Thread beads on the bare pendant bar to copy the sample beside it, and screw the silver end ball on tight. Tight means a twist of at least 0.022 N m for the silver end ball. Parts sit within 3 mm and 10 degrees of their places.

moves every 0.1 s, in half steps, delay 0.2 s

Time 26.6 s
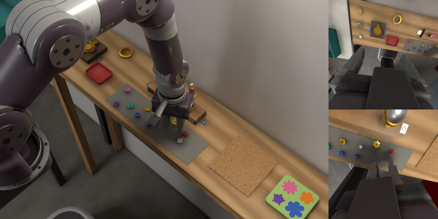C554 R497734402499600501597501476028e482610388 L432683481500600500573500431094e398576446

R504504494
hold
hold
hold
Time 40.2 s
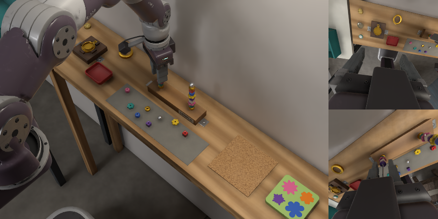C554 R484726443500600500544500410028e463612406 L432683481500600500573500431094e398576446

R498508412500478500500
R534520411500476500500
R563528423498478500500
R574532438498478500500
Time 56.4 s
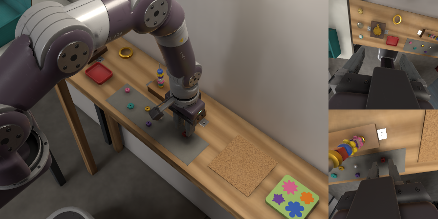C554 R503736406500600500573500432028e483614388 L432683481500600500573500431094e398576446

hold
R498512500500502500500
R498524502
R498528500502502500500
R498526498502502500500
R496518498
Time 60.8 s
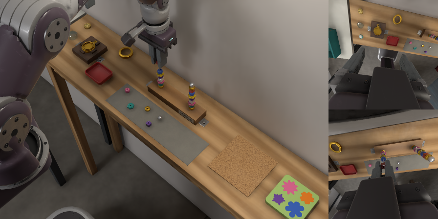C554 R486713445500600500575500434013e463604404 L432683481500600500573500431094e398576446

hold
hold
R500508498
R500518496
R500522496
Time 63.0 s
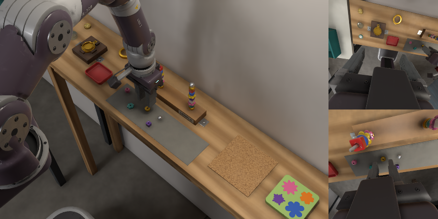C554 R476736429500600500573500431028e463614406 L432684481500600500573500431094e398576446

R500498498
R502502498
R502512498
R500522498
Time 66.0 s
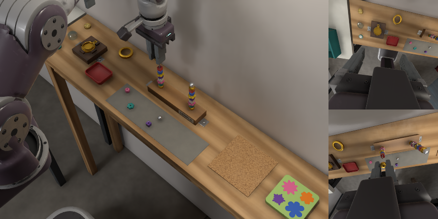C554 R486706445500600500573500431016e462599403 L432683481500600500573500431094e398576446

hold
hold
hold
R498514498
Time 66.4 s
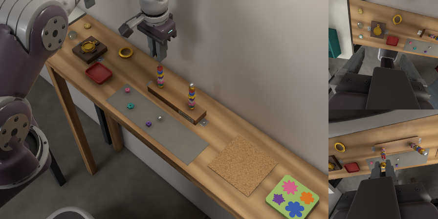C554 R486706445500600500573500431016e462598403 L432683481500600500573500431094e398576446

R498526496
R498526496
R500520496
R500516498
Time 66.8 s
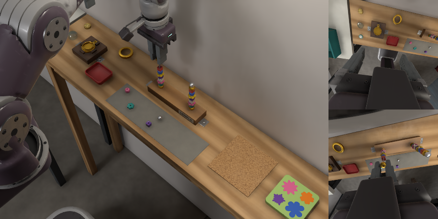C554 R486710445500600500573500431016e463602404 L432683481500600500573500431094e398576446

R500512498
R498506498
hold
hold
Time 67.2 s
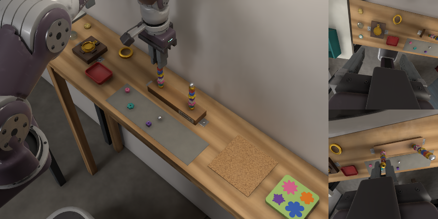C554 R486713445500600500573500431016e463604404 L432683481500600500573500431094e398576446

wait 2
R500506496
R500512496500500500515
R500508498500500500512
R500502498
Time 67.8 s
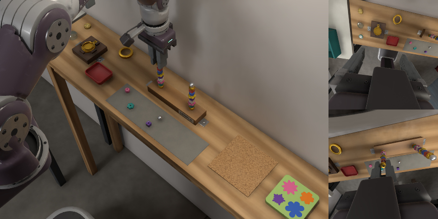C554 R486715445500600500573500431016e463605404 L432683481500600500573500431094e398576446

hold
hold
hold
hold
R496496494
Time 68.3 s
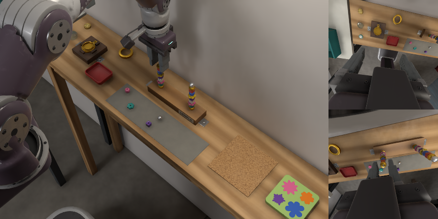C554 R486715445500600500573500431028e463606405 L432683481500600500573500431094e398576446

R491492489500498500500
R486490479500484500500
R486492469500470500500
R487502457500464500500
R490512449500462500500
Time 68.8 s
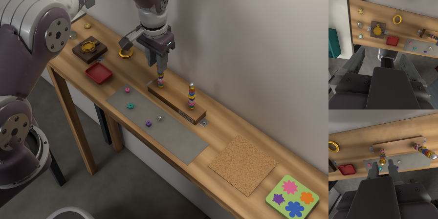C554 R484714442500600500578500437028e463602403 L432683481500600500573500431094e398576446

R498522448500462500500
R502532452500464500500
R505540456500464500500
R505540460500462500500
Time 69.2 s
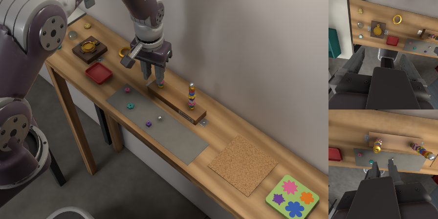C554 R483718431500600500593500462028e465601401 L432683481500600500573500431094e398576446

R505542462500462500500
R507544465500464500500
R506544471500464500500
R505538482500462498500
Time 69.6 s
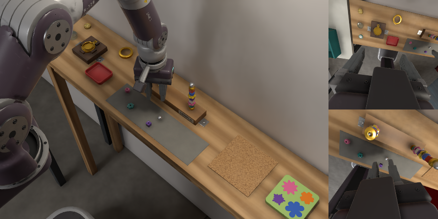C554 R484728423499600500599501490028e469607400 L432683481500600500573500431094e398576446

R501528490500462498500
R500518494500466500500
R500508498500480500500
hold
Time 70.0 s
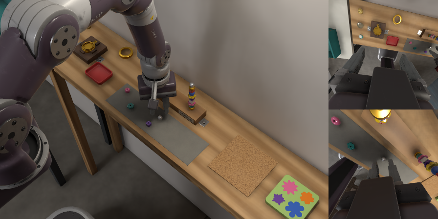C554 R485736420500600500598500518028e471613400 L432683481500600500573500431094e398576446

hold
hold
hold
R498510500
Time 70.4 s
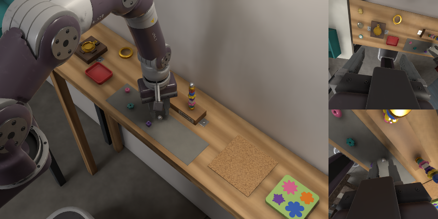C554 R485736420500600500597500524028e471614400 L432683481500600500573500431094e398576446

R498524500
R498528498502498498500
R498526498
R498518498500500500500
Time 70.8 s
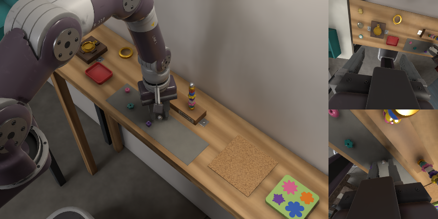C554 R485741420500600500597500524028e471618400 L432683481500600500573500431094e398576446

R500508498
R500502498
hold
hold
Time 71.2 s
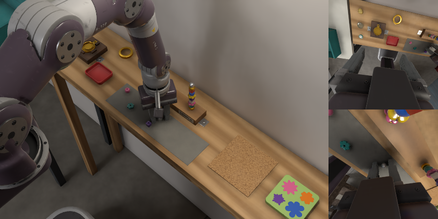C554 R485744420500600500597500524028e471620401 L432683481500600500573500431094e398576446

R500498498500500500472
hold
hold
hold
hold
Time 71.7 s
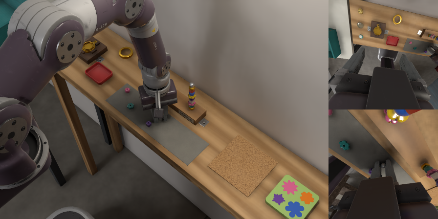C554 R485744420500600500597500524013e471620401 L432683481500600500573500431094e398576446

hold
R498488500
R496476500502498500500
R496458506500486500500
R499440512500474500500
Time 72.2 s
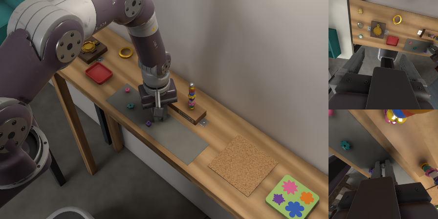C554 R485741420500600500597500525013e471618401 L432683481500600500573500431094e398576446

R501430520500468500500
R502428528500466500500
R500428534498466500500
R499430536498468500500
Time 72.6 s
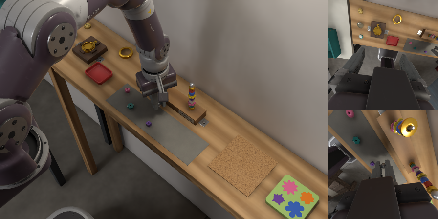C554 R486727425500600501589499546013e468606400 L432683481500600500573500431094e398576446

R501434542500468500500
R504440550500466502500
R504446554500466502500
R502454554500468500500
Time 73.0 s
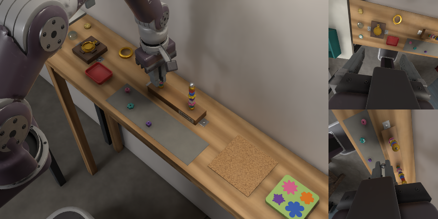C554 R486713434500600500574500567013e465598400 L432683481500600500573500431094e398576446

R501470544500468500500
R500484530500470500500
R499492514502482500500
R498498502502494500500
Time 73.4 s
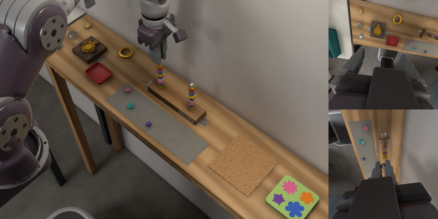C554 R487706444500600500556501583013e462599402 L432683481500600500573500431094e398576446

hold
R500498498
R500500498500498500500
R500510498500484500500
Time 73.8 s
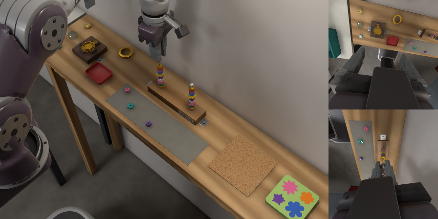C554 R487706445500600500554500584013e462599402 L432683481500600500573500431094e398576446

R500518496500470500500
R498518496500466500500
R498516498500464498500
R498512498502464498500
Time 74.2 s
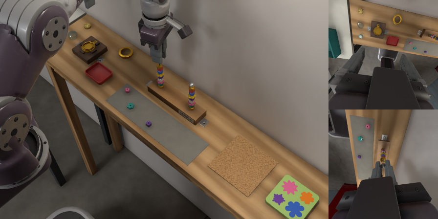C554 R487709445499600500537500593013e463601403 L432683481500600500573500431094e398576446

R498510498502466500500
R498510496500480500500
R498510498500494500500
hold
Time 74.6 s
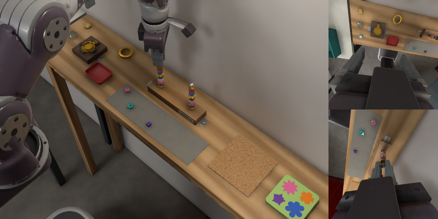C554 R486712445500600500515500599013e463603404 L432683481500600500573500431094e398576446

hold
R498502498500546500500
R498502498500592500500
R498502496500606500500
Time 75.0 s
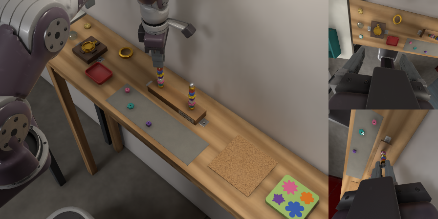C554 R486713445500600500528500596013e463604404 L432683481500600500573500431094e398576446

R500502496500608500500
R500502496500610502500
R500502496500610502500
R500502496500610500500
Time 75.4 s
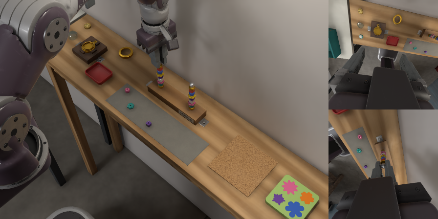C554 R486713445500600500589500546013e463604404 L432683481500600500573500431094e398576446

R498502496500610500500
R498502498500610500500
R498502498500610500500
R500502496500608500500
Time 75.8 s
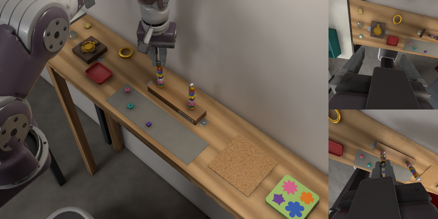C554 R486713445500600500594500466013e463604404 L432683481500600500573500431094e398576446

R500502496500608500500
R500502498500610502500
R498500498500610500500
R498500496500610500500
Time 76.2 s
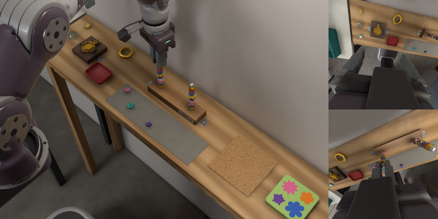C554 R486713445500600500540500408013e463604404 L432683481500600500573500431094e398576446

R498500496500610500500
R500500496500608500500
R500500496500608500500
R500500496500610500500
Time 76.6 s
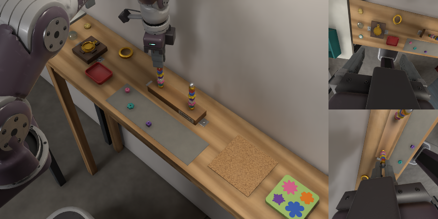C554 R486713445500600500460500408013e463604404 L432683481500600500573500431094e398576446

R500500496500602500514
R498500496500562500508
hold
R500498498500502500500
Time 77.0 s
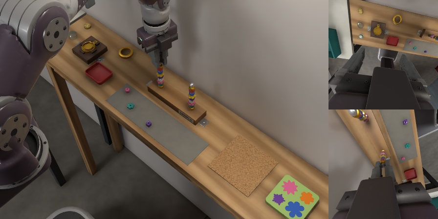C554 R486713445500600500411500454021e463604404 L432683481500600500573500431094e398576446

R500498498500492500500
R498498498500454500500
R498498498500414500500
R498498498502396500500
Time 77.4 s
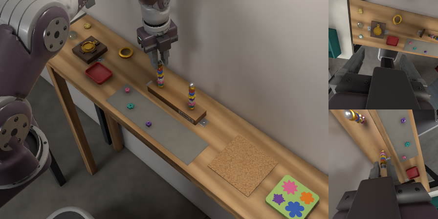C554 R486713445500600500418499443021e463605404 L432683481500600500573500431094e398576446

R500500498502392500500
R500500498500392500500
R498500498500392500500
R498498498500392500500
